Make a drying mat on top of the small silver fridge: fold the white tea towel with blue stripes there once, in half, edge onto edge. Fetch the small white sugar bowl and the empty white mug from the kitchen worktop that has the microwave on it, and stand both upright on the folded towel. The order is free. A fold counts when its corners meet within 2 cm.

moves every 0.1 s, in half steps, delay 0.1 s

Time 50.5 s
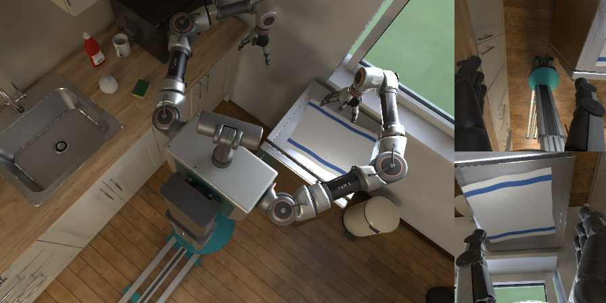C567 R652765412500600500421500562126t500425645i523574647m500574647r477574647e660719330 L564773488500600500579500439126t500576645i523426647m500426647r477426647e484728472

hold
B505500494
B517500479
B529500464
B534501458
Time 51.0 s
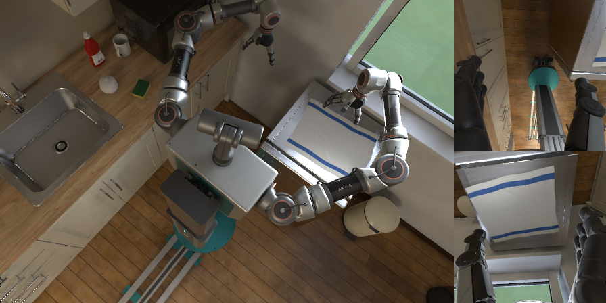C567 R660764408501600500425501566126t500425645i523574647m500574647r477574647e664719327 L576772489501600500575500434126t500576645i523426647m500426647r477426647e496728479

B528502466
B514501483
hold
hold
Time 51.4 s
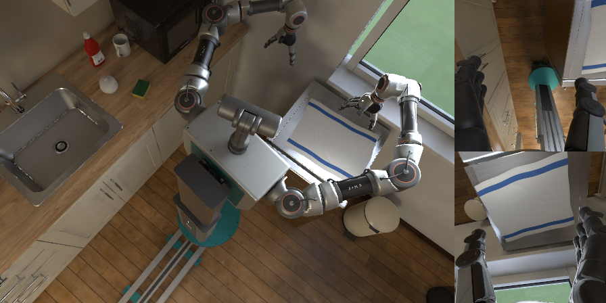C567 R672766407499600500429500571126t500425645i523574647m500574647r477574647e669720324 L594774493499600500571500429126t500576645i523426647m500426647r477426647e511728486

hold
hold
hold
hold
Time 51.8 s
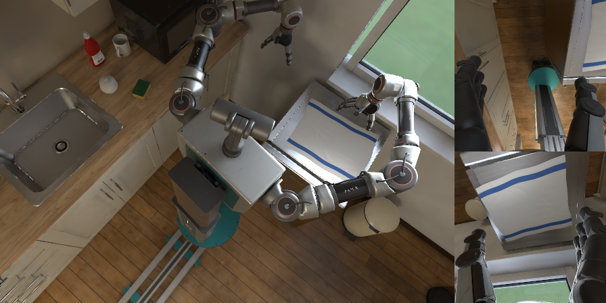C567 R671765406500600500429500571126t500425645i523574647m500574647r477574647e668719323 L592773491500600500571500429126t500576645i523426647m500426647r477426647e510728486

hold
hold
hold
hold
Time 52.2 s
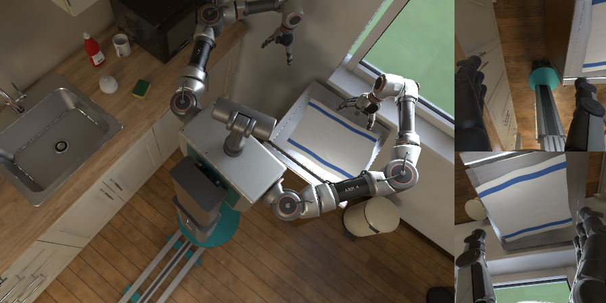C567 R670765405500600500429500571126t500425645i523574647m500574647r477574647e668719324 L591772491500600500571500429126t500576645i523426647m500426647r477426647e510728486

Li500496498r500496498
Li500487494r500487494
Li500481490r500481490
Li500477486r500477486
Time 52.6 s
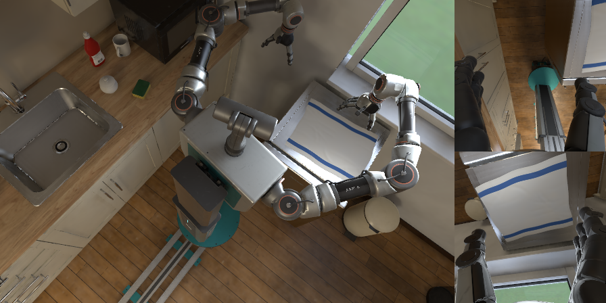C567 R671765406500600500429500571126t500425645i523574647m500574647r477574647e668719324 L592773492500600500571500429126t500576645i523414641m500426647r477414641e510728486

Li500485490r500485490
Li500490492r500490492
hold
hold
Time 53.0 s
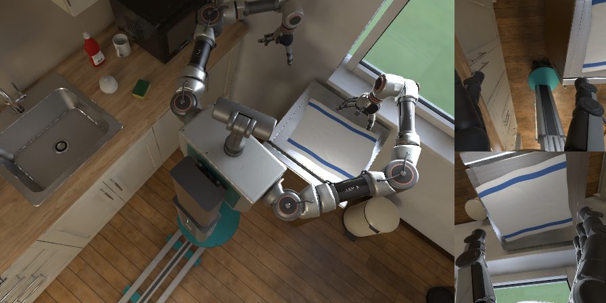C567 R670765406500600500429500571126t500425645i523574647m500574647r477574647e668719324 L592773491500600500571500429126t500576645i523399631m500426647r477399631e510728486

Li500498498r500498498
Ri500504498r500504498
Ri500513494r500513494
Ri500518490r500518490
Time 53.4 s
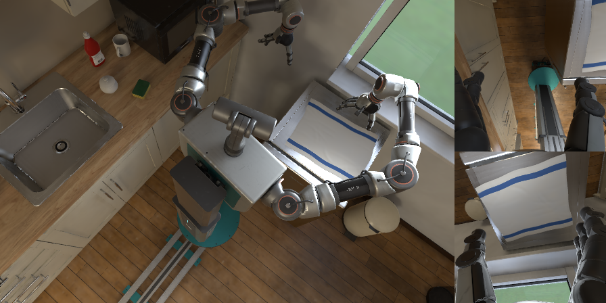C567 R670765406500600500429500571126t500425645i523578645m500574647r477578645e668719324 L592773491500600500571500429126t500576645i523399631m500426647r477399631e510728486

Ri500519489r500519489
Ri500516489r500516489
Ri500512491r500512491
hold
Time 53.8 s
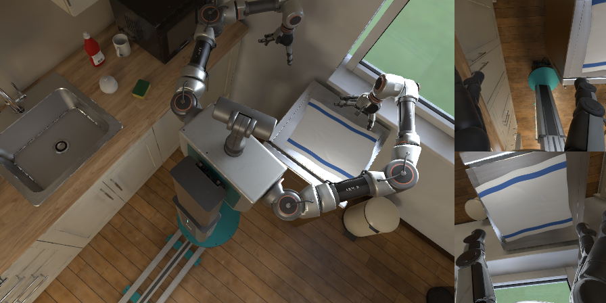C567 R670765406500600500429500571126t500424645i523598633m500574647r477598633e668719324 L592773491500600500571500429126t500576645i523399631m500426647r477399631e510728486

hold
R504506495500496500500t500502500m500498500 L503506492500494500500t500498500i500498498m500502500r500498498
R509516492500494500500t500508500m500492500 L507514485500488500500t500492500m500508500
R514526486500488500500t500512500m500488500 L511524476500480500500t500488500m500512500
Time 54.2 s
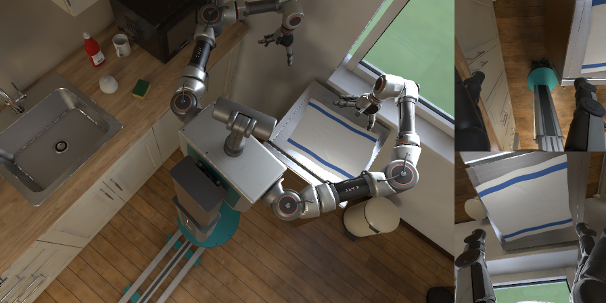C567 R671766405500600500428500569126t500426645i523603629m500572647r477603629e668720323 L592774490500600500573500432126t500574645i523400631m500428647r477400631e510728486

R519534479500484500500t500511500m500489500 L515532466500470500500t500489500m500511500
R524540476500482500500t500509499m500490499 L517536460500466500500t500491499m500511499
R523544475500480500500t500507499m500489499 L519538457500464500500t500493500m500511500
R523544475500480500500t500506500m500489500 L519540457500464500500t500494500m500511500
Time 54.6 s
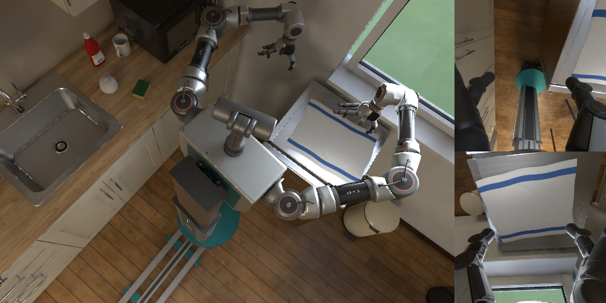C567 R676775400500600500419500558097t500440645i523603629m500555646r477603629e671725317 L596782481500600500588500453098t500560645i523400632m500445647r477400632e514731486

R524542476500480500500t500506500m500488500 L518538458500464500500t500494500m500512500
R521544476500480500500t500507500m500487500 L518538458498464499500t500493499m500512500
R523544475500480500500t500509500m500488500 L518540458498464499500t500492499m500512500
R523544475500480500500t500509500m500488500 L518540458500464500500t500492499m500512500
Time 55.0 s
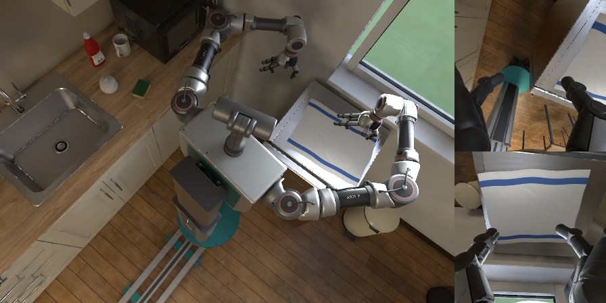C567 R680784395500600500411500546079t500445645i523603629m500542646r477603629e672729313 L600790473500600500597500476079t500554645i523400632m500457647r477400632e517733485

R523542475500480500500t500509500m500488500 L519538457500464500500t500491500m500512500
R523542475500480500500t500509500m500488500 L518538455500464500500t500491500m500512500
R524542476500480500500t500509500m500495500 L518538458500464500500t500490500m500505500
R521542476500480500500t500509500m500495500 L518538458498464499500t500491500m500505500
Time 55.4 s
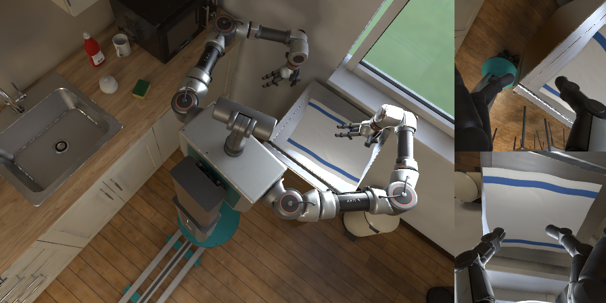C567 R686795389500600499405500530053t500457645i523603629m500528647r477603629e674735307 L605799463500600501600500508054t500543645i523400632m500472647r477400632e525737483

R521542476501480498500t500511500m500496500 L518540458498464499500t500488500m500504500
R521544476501480498500t500512500 L518540458500464500500t500488500e531510486
R523544475500482500500t500512500 L519538457500464500500t500488500
R523542475500480500500t500504499i500499501m500493499r500499501 L516538457500464500500t500493499i500498498m500512497r500498498
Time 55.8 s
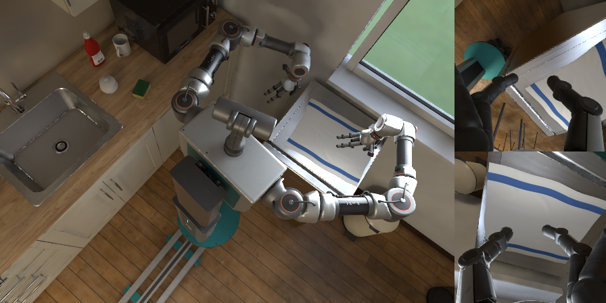C567 R691804384500600500401500515037t500469645i523603629m500524647r477603629e674740303 L609808453500600500593500536037t500531645i523400632m500476647r477400632e531740480

R524542476500480500500t500512496i500497503m500480493r500497503 L518538458500464500500t500498500m500501500
R524544476500480500500t500502500i500499500m500500499r500499500 L518538458498464499500t500497499m500503499
R523544475500480500500t500502501i500501499m500507502r500501499 L518540458498464499500t500498500i500496496m500495501r500496496
R521542476501480498500i500502498r500502498 L518540458500464500500i500496496r500496496
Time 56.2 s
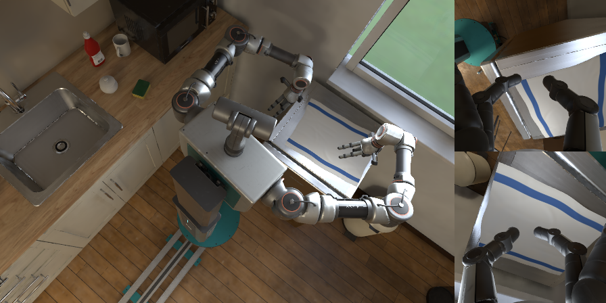C567 R696813379500600500400500501023t500475644i523601631m500516644r477601631e674743300 L612816445500600500582500557030t500527644i523401632m500480646r477401632e536744478

R523542475501480498500 L519538457500464500500
R523544475500480500500e497508490 L516538457500464500500
R523544475500482500500m500501500e500510490 L518538458500464500500
R521540476500482500500 L518538458500464500500
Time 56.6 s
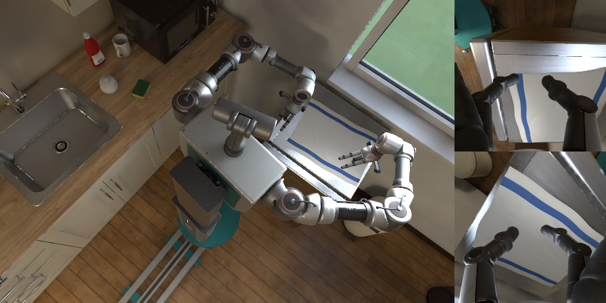C567 R701824373500600500401500484031t500474645i523603629m500523647r477603629e674748296 L617825434500600500560500580032t500526645i523401632m500477646r477401632e546750472

R523542475500480500500 L516540457500464500500
R523544475501480498500 L518538458500464500500
R524544476501480498500 L519538457498464499500
R524542476500480500500 L518538458500464497500
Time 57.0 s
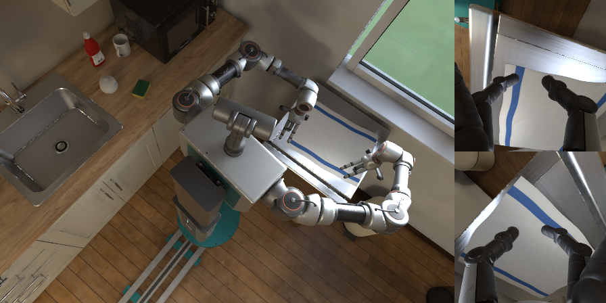C567 R707833367500600500405500469031t500474645i523603629m500524647r477603629e674752294 L621834424499600500535501594032t500526645i523401632m500477646r477401632e552755465

R521542476500480500500 L518540458501464498500
R520540478501480498500 L517538460500466500500
R520538478501482498500 L515534461500470500500
R515528484500488500500 L512524472500476500500
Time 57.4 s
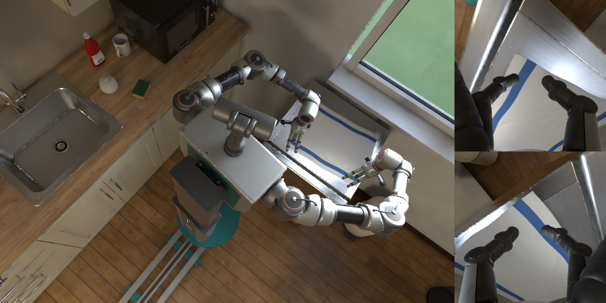C567 R711841363500600500410500456031t500474645i523603629m500524647r477603629e674755294 L625842417499600500512500599032t500526645i523401632m500477646r477401632e557759460

R509518489500492500500 L506516482500484500500
R504508495 L502508491
hold
hold
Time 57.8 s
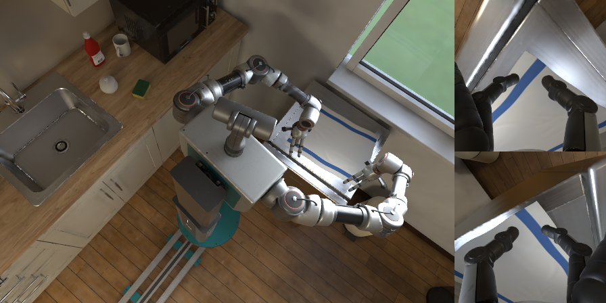C567 R713845361499600500413500451031t500474645i523603629m500524647r477603629e673757293 L626845413499600500502500600032t500526645i523401632m500477646r477401632e560762456

hold
R500506500 L500506500
R501512498 L500512500
R500522497 L502522501500500497500
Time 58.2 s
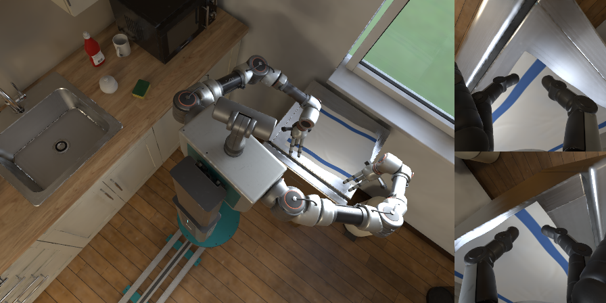C567 R713846360500600500412500452031t500474645i523603629m500524647r477603629e673758294 L626846413499600500502500600032t500526645i523401632m500477646r477401632e560763456

R500528497 L502528501
R500532497 L500532500
R500532497498502499500 L500532500
R498524499 L500524500
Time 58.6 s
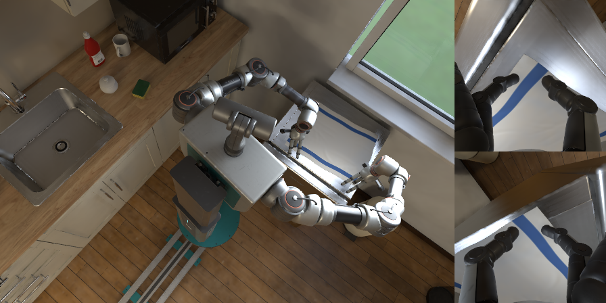C567 R713853360500600500412500452031t500474645i523603629m500524647r477603629e673761295 L626853413501600500502500600032t500526645i523401632m500477646r477401632e560767455

R498514499 L500514500
R501506498 L498506499
hold
R500500500 L500500500
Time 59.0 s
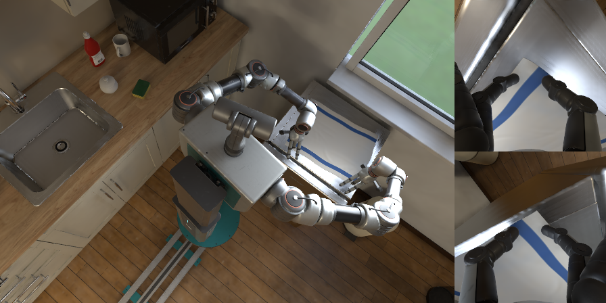C567 R713855360500600499412500452031t500474645i523603629m500524647r477603629e673762295 L626855413501600500502500600032t500526645i523401632m500477646r477401632e560768455

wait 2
R500502500 L500502500
R500504500 L500504500
R500506500 L501506498
L501506498
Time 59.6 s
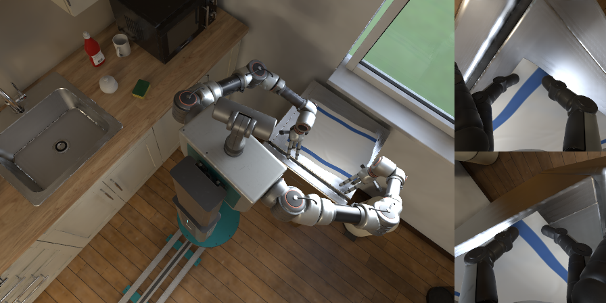C567 R713855360500600499412500452031t500474645i523603629m500524647r477603629e673762296 L626855413501600500502500600032t500526645i523401632m500477646r477401632e560769454

R500502500 L500504500
R500504500 L500504500
hold
L500502500
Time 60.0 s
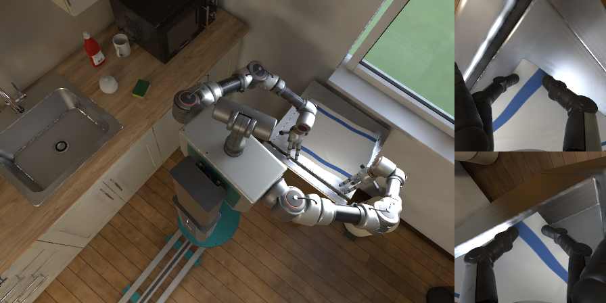C567 R713856360500600499412500452031t500474645i523603629m500524647r477603629e673763296 L626856413501600500502500600032t500526645i523401632m500477646r477401632e560769454

R500502500 L500502500
R500504500 L500504500
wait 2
R500504500
Rt500500499 Lt500500501m500499501
R500506500 L500506500
Rm500501500
hold
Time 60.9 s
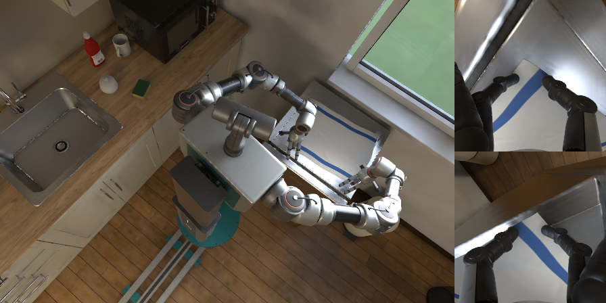C567 R713857360500600500412500452031t500474644i523603629m500523646r477603629e673763296 L626856413501600500502500600032t500526645i523401632m500477646r477401632e560769454

Lm500498500
Lt500499500
Rm500500501 Lm500498501
Rt500503500i500498502m500495499r500498502 Lm500498501
Rt500511497i500494505m500482494r500494505 Lt500494500i500497497m500504501r500497497
R499506502t500522492m500468485 L503506500
Rt500530486i500494505m500461476r500494505 Lm500505500
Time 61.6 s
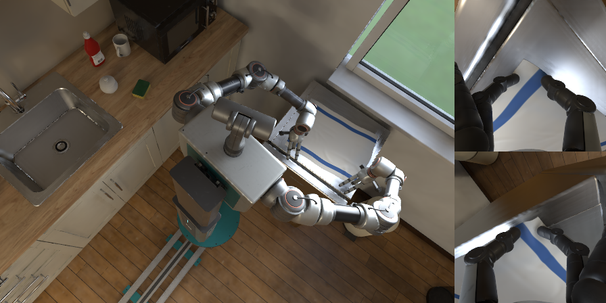C567 R712857360500600499412500452005t500484642i523598633m500506640r477598633e673763296 L627856413501600500502500600026t500522645i523401632m500479647r477401633e560769454

R499504502t500525488i500494505m500471482r500494505 L503506500t500495500m500505500
R498502503t500522489i500493505m500475485r500493505 Lt500495500m500505500
R498504503t500523488i500493505r500493505 L501504498t500495500m500505500
R499506502t500523488i500494504m500474484r500494504 Lt500495500m500505500
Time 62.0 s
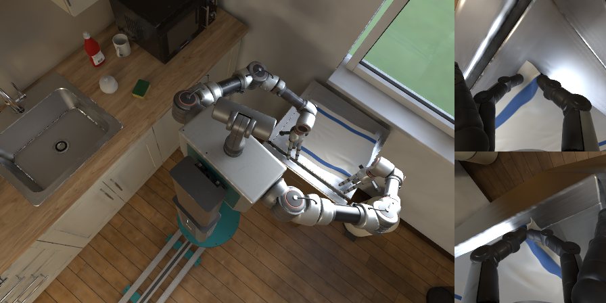C567 R712857360500600500412500452000t500488641i523592638m500501639r477592638e673763296 L627856413501600500502500600017t500518645i523401633m500484646r477401633e560769454

R499506502t500523488i500494504m500473483r500494504 L503506500t500495500m500505500
R499508502t500523488m500472481 L504506498t500495500m500505500
R499506502t500522488m500472481 L504506498t500496500m500504500
R499508502m500472480 Lt500496500m500504500
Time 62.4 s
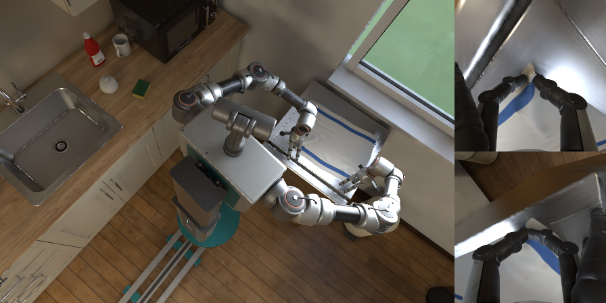C567 R711857360500600500412500452000t500491641i523585642m500501640r477585642e673763296 L628857412501600500502500600004t500512645i523401633m500490646r477401633e561769453

Lt500496500m500504500
Rt500523487m500471479 Lt500496500m500504500
R500508500 L502508501t500496500m500505500
L502508501t500501500
Lt500489495i500497498m500517492r500497498
Lt500477487i500501500m500533478r500501500
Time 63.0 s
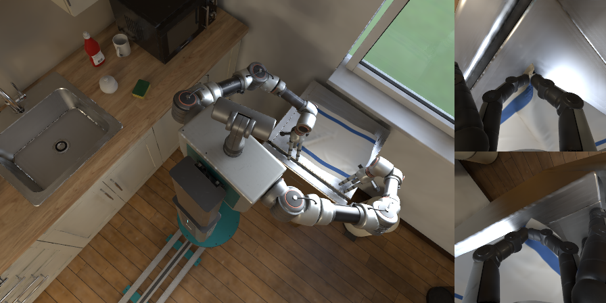C567 R711857360501600500412500452000t500491641i523585642m500501641r477585642e673763296 L628856412501600500502500600000t500510645i523401633m500493647r477401633e561769453

Lt500468480i500504503m500543466r500504503
Li500506505r500506505
Li500506505r500506505
Li500507505r500507505
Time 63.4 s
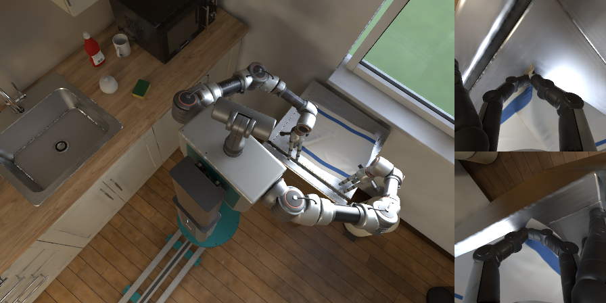C567 R711857360501600500412500452000t500491641i523585642m500501641r477585642e673763296 L628857412501600500502500600000t500509645i523406636m500493646r477406636e561769453

R500502500 L500502500
R500494497 L498492499i500504503r500504502
R499480494 L498478496i500504503r500504502
R495462491m500470479 L496462492i500503502r500505503
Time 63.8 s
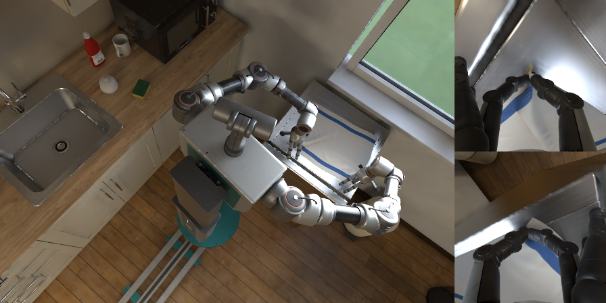C567 R711857360500600499412500452000t500491642i523585642m500501641r477585642e673763296 L627855412501600500502500600000t500509645i523411640m500493646r477412640e561769453

R493458489t500524486 L492460491i500500499r500506503
R495468493 L493470492r500505503
R498484496t500498503i500518487m500505506r500518487 L498482496i500497498r500504502
R502494501 Lr500503501
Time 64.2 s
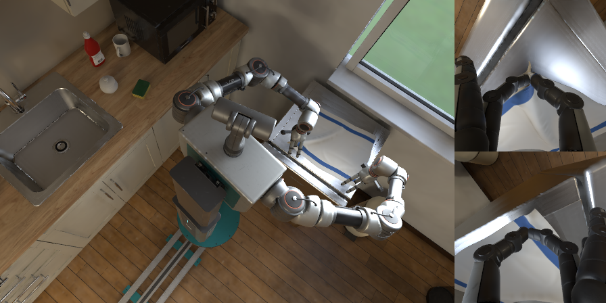C567 R710848358500600500412500452000t500490643i523589640m500502643r477589640e673759291 L626847410501600500502500600000t500509645i523415643m500493646r477418644e561764455

R502500501t500500502m500503504
Rt500503501m500499501 Lr500502501
Rt500504500 Lr500502501
R500498500t500505500
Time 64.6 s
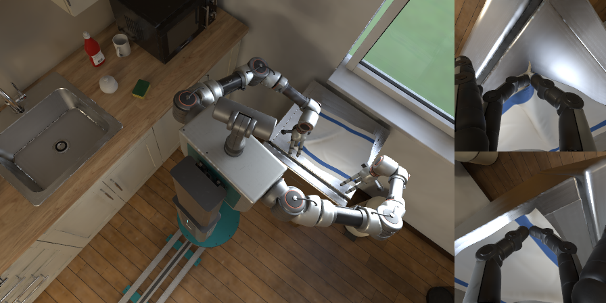C567 R710848358500600499412500452000t500490645i523602630m500506647r477602630e673759291 L626847410501600500502500600000t500509645i523414642m500493646r477421645e561764455

Rt500511495i500498502m500482491r500498502 L500500500
Ri500494505m500483492r500494505
R499502502t500507496m500487493 L499500502
R496502502t500496498i500499501m500501497r500499501 L498500503
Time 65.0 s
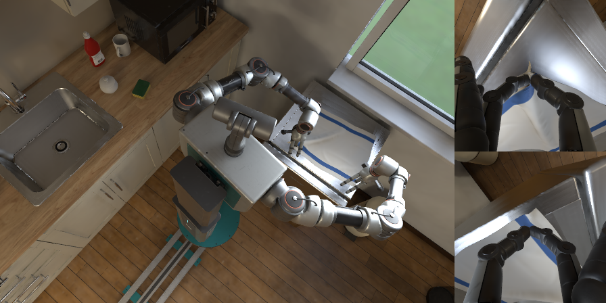C567 R710848358500600499412500452000t500492645i523598633m500504647r477598633e673759291 L626847410501600500502500600000t500509645i523414642m500493646r477422645e561764455

R491502505t500485500i500504496m500515500r500504496 L492502507
R487504510t500482501i500505496m500521501r500505496 L488504508
R484506513i500503497m500517502r500503497 L486504512
R483506512t500492500i500504496r500504496 L484504513
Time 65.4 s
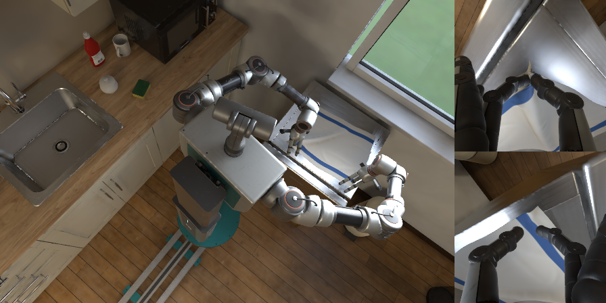C567 R707849360500600499412500452027t500477645i523600632m500522647r477600632e673759292 L624848412501600500502500600000t500509645i523414642m500493646r477422645e559764457

R483504512i500503497m500503500r500503497 L483504512
R483504512i500504497r500504497 L483504512
R483504512t500501500 L486504512
R486506512t500501500i500502498r500502498 L487504510
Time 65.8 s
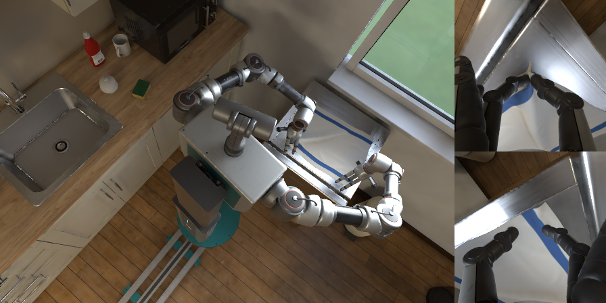C567 R704850363500600499412500452033t500474645i523602630m500524647r477602630e673759293 L620849415501600500502500600000t500509645i523414642m500493646r477422645e556764460

R488504508 L488504511
R489502507 L491502508
R493502505
L499500502
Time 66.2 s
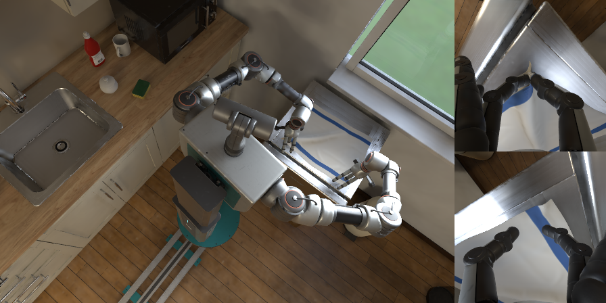C567 R701851365500600499412500452032t500475645i523603629m500524647r477603629e673760294 L618849416501600500502500600000t500509645i523414642m500493646r477422645e554764462

hold
hold
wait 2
R497504495
R493510489502502501500
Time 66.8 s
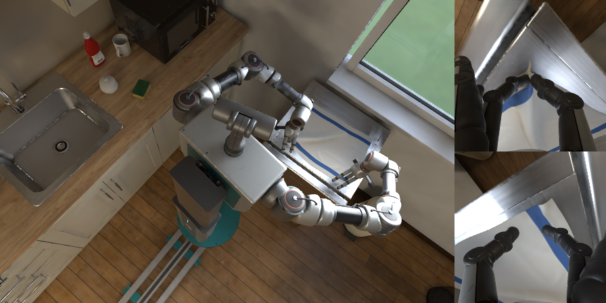C567 R701851364500600499412500452032t500475645i523603629m500524647r477603629e673760294 L618849416501600500502500600000t500509645i523414642m500493646r477422645e554764462

R489514481502506501500
R487518477500506500500
R488516480501504498500
R491512485500504500500
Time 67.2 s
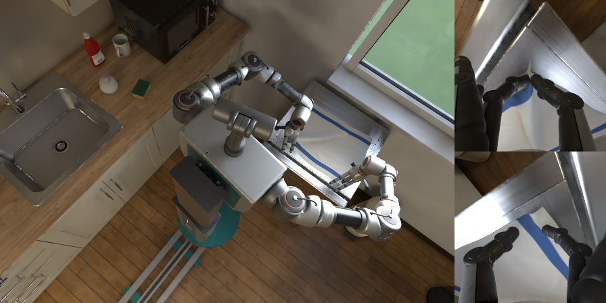C567 R699854360500600500410500455032t500475645i523603629m500524647r477603629e673760291 L618849416501600500502500600000t500509645i523414642m500493646r477422645e554764462

hold
hold
hold
hold
hold
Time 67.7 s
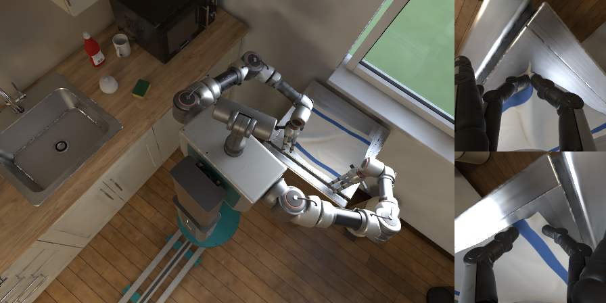C567 R698855359500600500410500457032t500475645i523603629m500524647r477603629e672761289 L618849416501600500502500600000t500509645i523414642m500493646r477422645e554764462

hold
R500502500
R500504500
R500504500
R500504500
R500504500
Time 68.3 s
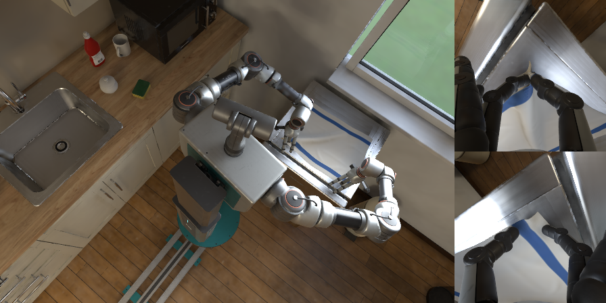C567 R698856359500600500410500457032t500475645i523603629m500524647r477603629e672761289 L618849416501600500502500600000t500509645i523414642m500493646r477422645e554764462

R500504500
hold
Rm500499500
hold
R500502500
hold
Rt500499501
R500504500
hold
Rt500499500
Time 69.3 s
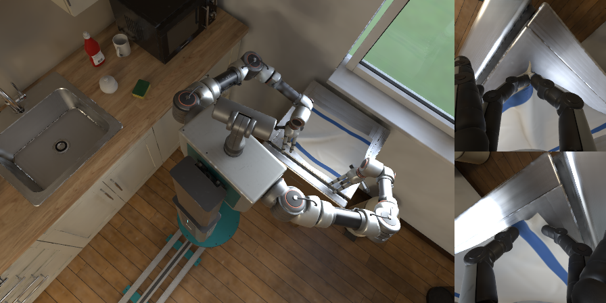C567 R698856359500600500410500457031t500474645i523603629m500524647r477603629e672761289 L618849416501600500502500600000t500509645i523413642m500493646r477422645e554764462

hold
hold
hold
hold
R500506500
Rm500501500
hold
R500504500
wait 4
R500506500
hold
hold
hold
Rt500504500m500496500
hold
Rt500505500m500496500
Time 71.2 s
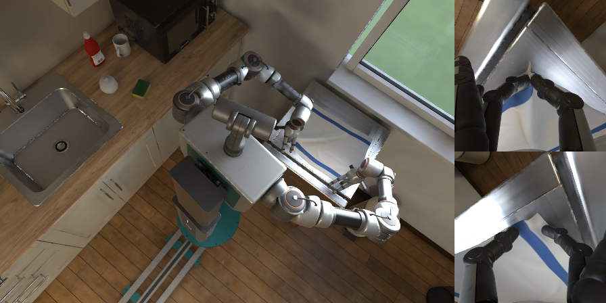C567 R698857359500600500410500457031t500475645i523603629m500523646r477603629e672762289 L618849416501600500502500600000t500509645i523413642m500493646r477422645e554764462

R500504500t500504500m500496500
Rt500504500m500496500
R500506500t500504500m500496500
Rt500504500m500496500
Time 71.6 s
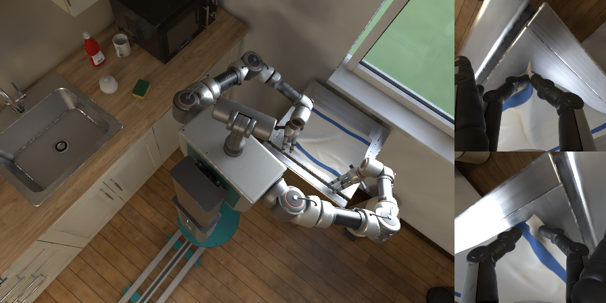C567 R698857359500600500410500457021t500480644i523603629m500518646r477603629e672762289 L618849416501600500502500600000t500509645i523413642m500493646r477422645e554764462

R498506499500500500500t500504501m500496501
Rt500504501m500496501
Rt500504500m500496500
Rt500505500m500495500
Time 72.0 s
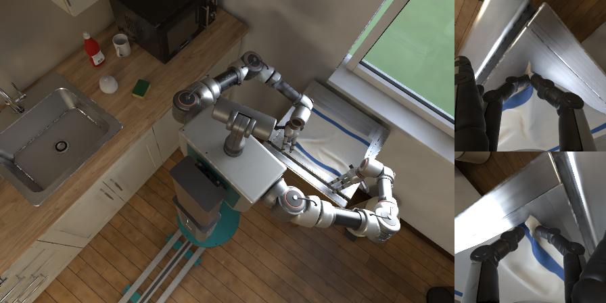C567 R698857359500600501410501457012t500484645i523603629m500514647r477603629e672761289 L618849416501600500502500600000t500509645i523413642m500493646r477422645e554764462

Rt500505500m500495500
Rt500504500m500496500
Rt500504500m500495500
Rt500504500m500495500
